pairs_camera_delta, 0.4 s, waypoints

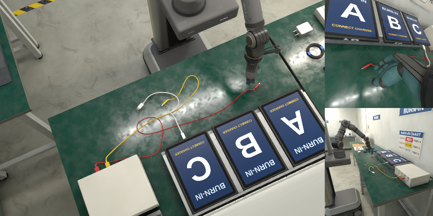R 366 -135 1324, 32 3 95, -32 94 8, 23, tips 13 22 104, 20 57 105, 5 57 105. Base. Camera 2081, -7 -33 -94

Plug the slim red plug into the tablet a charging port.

position x=+7 y=+3 z=-7 rotation rx=+8.0 ry=+6.8 rz=+19.4 grip=-1 thumb thumb_x=+0 thumb_y=+0 thumb_z=+0 index index_x=+0 index_y=+0 index_z=+0 middle middle_x=+0 middle_y=-1 middle_z=+0
